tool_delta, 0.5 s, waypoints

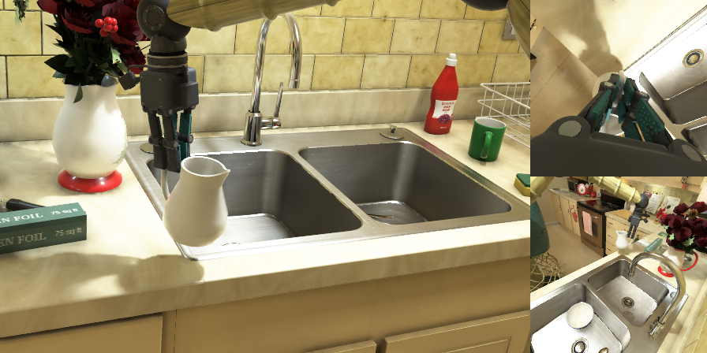R -107 454 1081, 10 99 -9, 56 1 83, 11. Camera 1549, 4 40 92, 99 -10 0

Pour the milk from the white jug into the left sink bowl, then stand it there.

R503581501498520463489
